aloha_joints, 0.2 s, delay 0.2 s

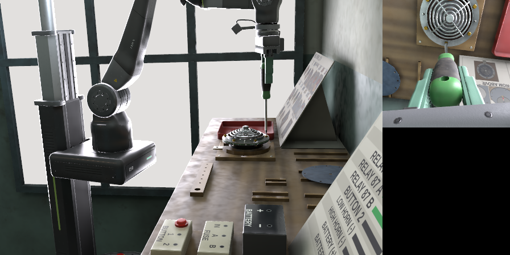R joints -3 35 59 0 85 158, 625 -35 224, 0 0 -100, -42 91 0, 31. Torso joints 424. Base. Camera 893 -1253 378, -38 90 -23, 93 38 -4
[-0.054, 0.610, 1.038, -0.003, 1.488, 2.759, 0.29, 0.424, 0.000, 0.000, 0.000]

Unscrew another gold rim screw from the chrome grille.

[-0.057, 0.611, 1.047, 0.000, 1.480, 1.891, 0.19, 0.424, 0.000, 0.000, 0.000]
